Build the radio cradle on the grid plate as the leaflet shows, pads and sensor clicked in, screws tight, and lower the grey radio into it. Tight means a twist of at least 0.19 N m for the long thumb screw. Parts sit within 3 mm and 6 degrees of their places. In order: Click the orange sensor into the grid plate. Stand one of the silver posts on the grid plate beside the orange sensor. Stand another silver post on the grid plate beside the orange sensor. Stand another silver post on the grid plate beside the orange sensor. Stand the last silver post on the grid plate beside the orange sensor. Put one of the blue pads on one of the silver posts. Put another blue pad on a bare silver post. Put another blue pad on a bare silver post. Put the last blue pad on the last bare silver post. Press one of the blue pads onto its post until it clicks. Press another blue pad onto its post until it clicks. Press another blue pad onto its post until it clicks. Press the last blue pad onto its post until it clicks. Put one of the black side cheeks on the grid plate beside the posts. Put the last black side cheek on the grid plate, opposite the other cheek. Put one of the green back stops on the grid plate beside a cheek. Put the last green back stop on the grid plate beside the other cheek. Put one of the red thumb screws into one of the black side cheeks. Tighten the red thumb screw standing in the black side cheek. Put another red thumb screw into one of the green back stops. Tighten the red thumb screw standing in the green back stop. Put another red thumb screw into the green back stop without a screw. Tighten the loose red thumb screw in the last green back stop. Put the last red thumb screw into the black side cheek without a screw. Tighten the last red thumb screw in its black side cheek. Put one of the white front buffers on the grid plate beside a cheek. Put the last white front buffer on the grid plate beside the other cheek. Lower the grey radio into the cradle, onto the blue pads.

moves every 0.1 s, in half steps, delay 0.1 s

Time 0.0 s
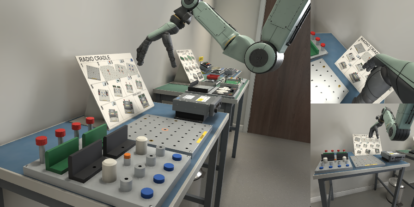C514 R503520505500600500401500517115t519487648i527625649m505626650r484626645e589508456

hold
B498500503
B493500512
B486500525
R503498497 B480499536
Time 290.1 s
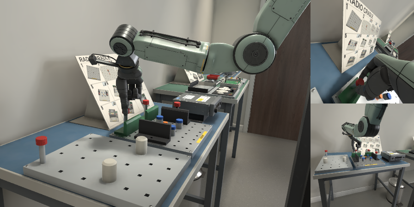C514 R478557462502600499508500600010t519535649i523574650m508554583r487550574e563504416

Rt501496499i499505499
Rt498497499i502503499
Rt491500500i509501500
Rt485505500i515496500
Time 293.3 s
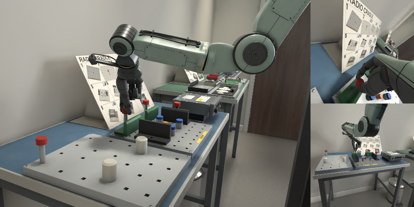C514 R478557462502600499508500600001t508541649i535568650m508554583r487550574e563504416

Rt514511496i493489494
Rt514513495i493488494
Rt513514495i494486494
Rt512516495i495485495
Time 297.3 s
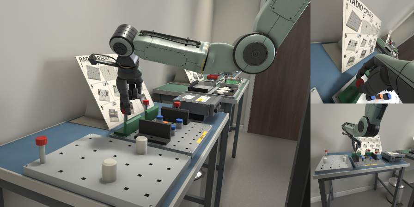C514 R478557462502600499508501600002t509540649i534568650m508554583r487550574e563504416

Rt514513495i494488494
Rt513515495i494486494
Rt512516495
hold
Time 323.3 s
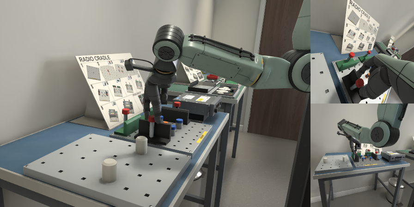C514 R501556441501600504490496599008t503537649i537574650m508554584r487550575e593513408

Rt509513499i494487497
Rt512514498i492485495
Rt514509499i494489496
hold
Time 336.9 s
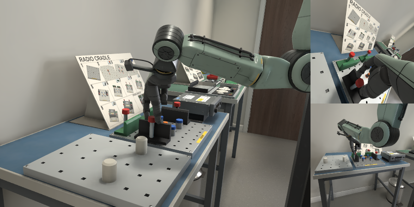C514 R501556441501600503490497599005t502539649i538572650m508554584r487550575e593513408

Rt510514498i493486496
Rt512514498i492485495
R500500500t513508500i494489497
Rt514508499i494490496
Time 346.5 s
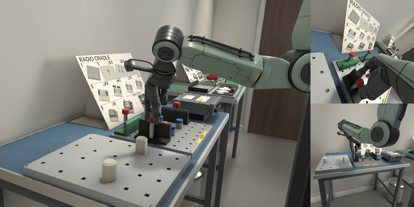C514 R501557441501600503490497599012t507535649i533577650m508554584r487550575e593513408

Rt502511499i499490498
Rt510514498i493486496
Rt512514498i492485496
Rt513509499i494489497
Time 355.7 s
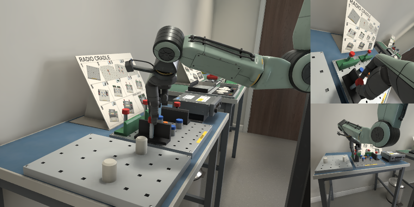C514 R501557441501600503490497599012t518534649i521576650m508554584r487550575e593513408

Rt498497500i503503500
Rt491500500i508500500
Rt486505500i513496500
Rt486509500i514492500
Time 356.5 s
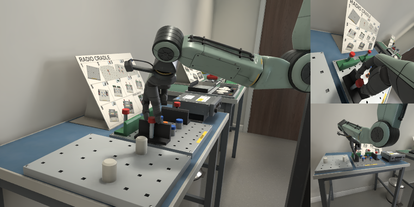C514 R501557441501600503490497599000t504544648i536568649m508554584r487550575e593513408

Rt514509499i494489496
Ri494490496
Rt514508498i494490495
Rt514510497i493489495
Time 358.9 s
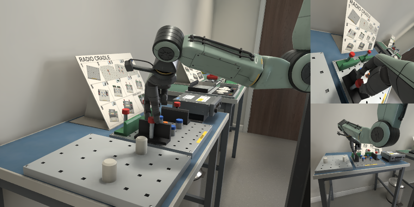C514 R501557441501600503490497599002t508541649i532570651m508554584r487550575e593513408

Rt514513495i494487494
Rt514514495i495487494
Ri496486495
Rt511517495i497485495
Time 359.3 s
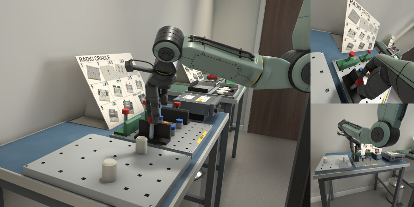C514 R501557441501600503490497599008t515537649i525574650m508554584r487550575e593513408

R498500499t504499500i497501500
Rt502497500i498504500
Rt501496500i500505500
Rt497498500i504503500
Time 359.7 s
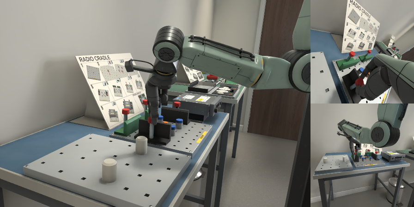C514 R501557441501600503490497599013t518534649i521577650m508554584r487550575e593513408

Rt490501500i510500500
Rt485506500i514495500
Rt486508500i513492500
Rt494509499i506491499
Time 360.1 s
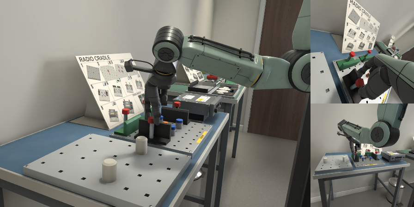C514 R501557441501600503490497599009t504537649i536575650m508554584r487550575e593513408

Rt504512499i498489498
Rt511514498i492486496
Rt512513498i492486495
Rt513507499i494489496
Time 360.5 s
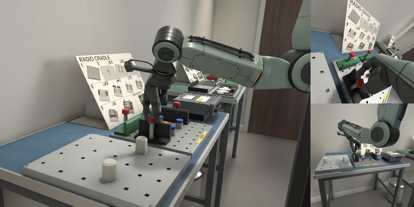C514 R501557441501600503490497599000t505545648i535568650m508554584r487550575e593513408

Ri495490496
Rt514508498i494489495
Rt514509497i494489495
Rt514511496i494488495
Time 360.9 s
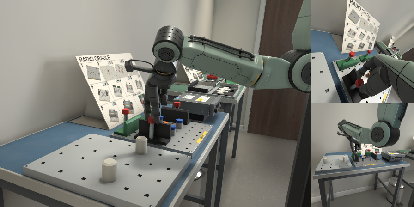C514 R501557441501600503490497599002t509541649i532571650m508554584r487550575e593513408

Rt514513496i494487495
Rt513514495i494486494
Rt512516495
Ri498485495
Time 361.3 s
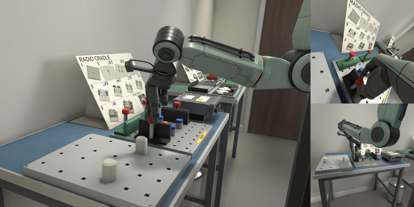C514 R501557441501600503490497599009t516537649i523574650m508554584r487550575e593513408

Rt503498500i498503500
Rt502495500i499505500
Rt500496500i502504500
Rt493499500i507501500
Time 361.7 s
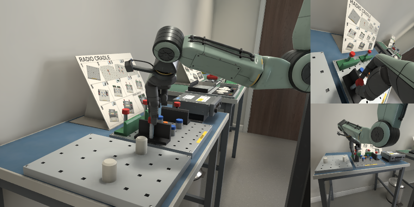C514 R501557441501600503489497599015t518532649i521579650m508554584r487550575e593513408

Rt487504500i513497500
Rt485508500i514493500
Rt490509499i509492499
Rt500510499i501490499
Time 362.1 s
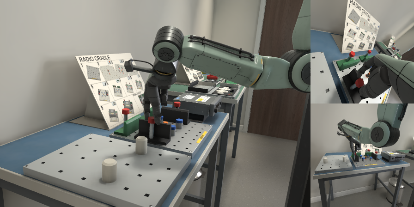C514 R501557441501600503490497599008t503537649i536574650m508554584r487550575e593513408

Rt509513499i495487497
Rt513514498i493485495
Rt514509499i494489496
Ri493490496
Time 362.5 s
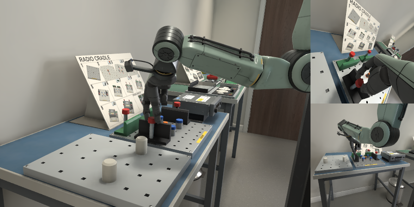C514 R501557441501600503490497599000t505544648i536568650m508554584r487550575e593513408

Rt514509498
Rt514509497i493489495
Rt516511497i494489495
Rt517512496i494488494
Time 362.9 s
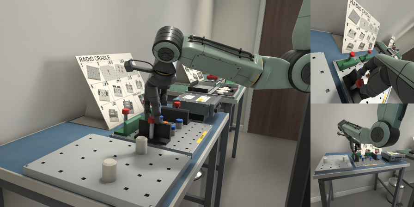C514 R501557441501600503489497599002t506541648i531571650m508554584r487550575e593513408

Rt517513496i494488495
Rt517514496i495487495
hold
Rt511512497i500487496
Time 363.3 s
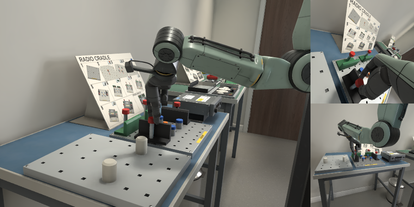C514 R502557441501600503489497599006t511539648i523573650m508554584r487550575e593513408

Rt509503499i499496498
Rt508494500i499505500
R495498498t507493501i499506500
hold
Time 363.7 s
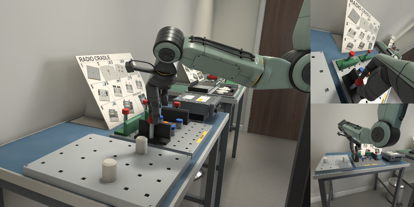C514 R501557441501600503489497599014t518533648i522578650m508554584r487550575e593513408

hold
hold
hold
Rm500499502r500500501
Rt501500500i499501500m500498505r500499504
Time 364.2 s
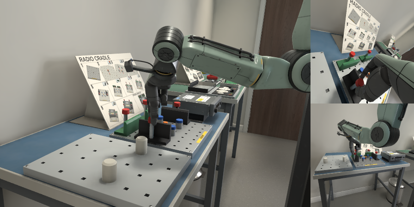C514 R501557441501600503490497599017t519531649i521580650m508554584r487550575e593513408

Rr500498505
Rt500503500i499499500m500500504r500499503
Rt500505500i500496500m500500502
R500500500500502500500t500505500
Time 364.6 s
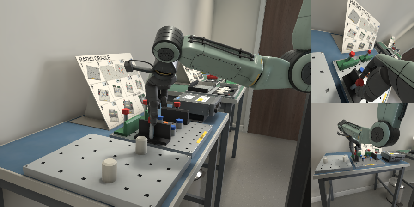C514 R501557441501600503490497599016t519532649i520580650m508552589r487548580e593513408

Rt500499500i500496500
Rt500499500i500496500
R500500500500498500500t500501500i500501500
Rt501508498i501495498m500500498r500500499
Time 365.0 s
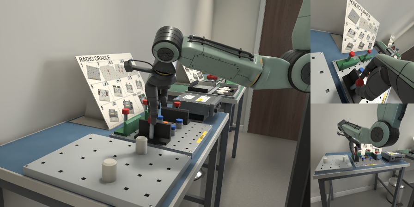C514 R501557441501600503491497600012t519533649i521576650m508552590r487548580e593513408

Rt502513497i502490497m500499496r500500496
R500500500t501516496i502486496
Rt502513496i502487496m500500502r500500502
Rt500499499i500501499m500501505r500500505
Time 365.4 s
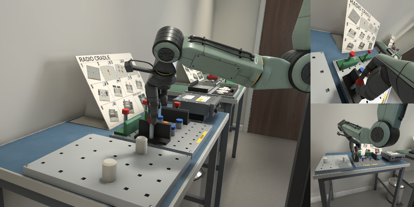C514 R501557441501600503490497599009t519536648i521575649m508552587r487549576e593513408

Rt499494500i500505500m500502506r500500506
Rt495496500i505504500r500500504
Rt488500501i511500501m500501503r500501503
Rt484506500i515494500m500501503r500501502
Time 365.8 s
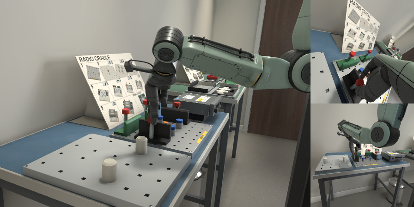C514 R501557441501600503490497599016t518532648i523579649m508553593r487548583e593513408

Rt486509500i512492500r500501502
Rt496510500i505491499m499501502r500500502
Rt506512500i497488498
Rt512515499i492485496m500500501r500500501
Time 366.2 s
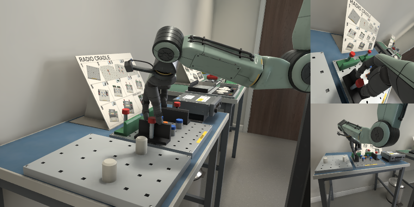C514 R501557441501600503490497599004t501539649i538571649m508554596r487549585e593513408

Rt514509499i493489496m500500501r500500501
Rt513508499i494490496m500500501
Ri494490496r500500501
Rt514508498i493491495m500500501
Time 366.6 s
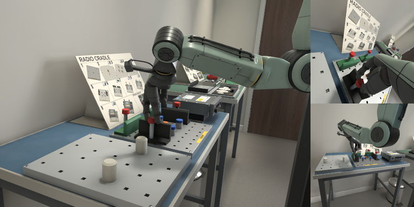C514 R501557441501600503490497599000t505543649i535568649m508554597r487549587e593513408

Rt516509497
Rt517509497i493490495
Rt518510497i493490496
Rt519511497
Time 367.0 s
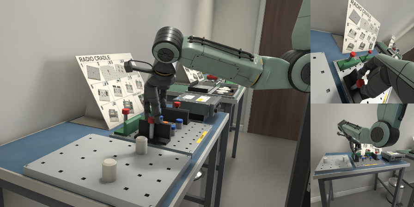C514 R500557441501600503489497599003t505541647i529571649m508554598r487549587e593513408

Rt519513497i496488496r500500501
R499498497500502500500t513513497i499487495
Rt509506498i499494497
Rt507495500i499503499
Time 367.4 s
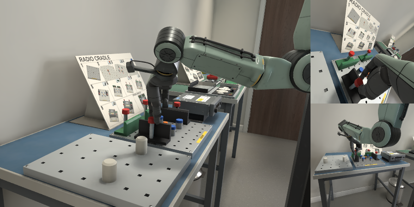C514 R502558441502600503490497599005t512540648i522573649m508554598r487549588e594513408

Rt507491501i499507500
hold
hold
hold
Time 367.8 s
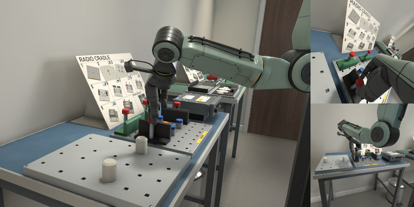C514 R501557441501600503490497599016t518532648i521579649m508554598r487549588e593513408

hold
hold
Rt501500500i499501501m500497496r500499495
Rm500498494r500499492
Rm500498495
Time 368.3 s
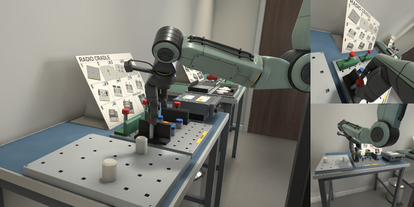C514 R501557441501600503490497599017t519531648i520581650m508553596r487549585e593513408

R502488501m500499497
R502472501m500500497
R500464500m500500498
R498462499
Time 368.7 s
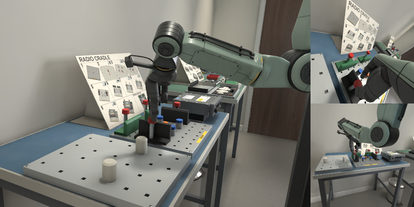C514 R501553441501600503490497599017t519531648i520581650m508552591r487548580e593512408

R501474498m500500499
R500490500
R500498500
hold
Ri500501500
